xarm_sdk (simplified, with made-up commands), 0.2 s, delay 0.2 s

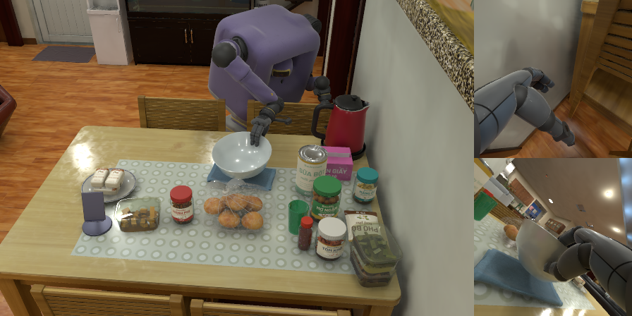R 547 -477 866, 23 -63 -74, 25 -69 68, 2, tips 17 32 105, 26 49 107, 7 49 107. L 419 82 665, 1 -54 -84, -92 -32 20, 83, tips 17 11 104, 26 -92 107, 7 -92 107. Camera 1559 -1418 1794, -62 52 -59, 64 77 0
right.set_servo_cartesian([547.0, -477.5, 866.5, 137.5, 0.0, 20.0])
right.set_gripper_position(20)
right.move_thumb(17.2, 31.6, 105.3)
right.move_index(26.3, 49.1, 106.8)
right.move_middle(7.2, 49.1, 106.8)
left.set_servo_cartesian([418.5, 81.5, 665.0, 166.5, -30.3, -63.8])
left.set_gripper_position(850)
left.move_thumb(16.8, 10.8, 104.2)
left.move_index(26.3, -91.8, 106.6)
left.move_middle(7.2, -91.8, 106.6)

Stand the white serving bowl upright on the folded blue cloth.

right.set_servo_cartesian([548.4, -478.1, 858.2, 133.4, 0.3, 20.0])
right.set_gripper_position(0)
right.move_thumb(21.6, 56.7, 93.3)
right.move_index(26.3, 30.2, 96.5)
right.move_middle(7.2, 38.4, 101.3)
left.set_servo_cartesian([418.3, 81.6, 665.1, 166.5, -30.3, -63.8])
